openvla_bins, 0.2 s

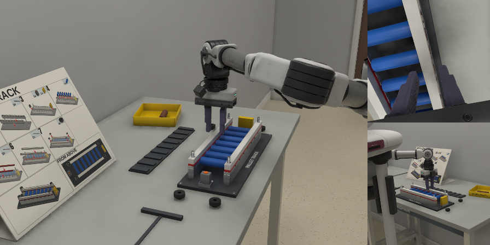R 92 17 1291, 1 94 34, -93 -12 36, 30. Base. Camera 1354, -1 -94 -34

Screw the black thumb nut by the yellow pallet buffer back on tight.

133 114 129 128 137 131 102 128 128 128
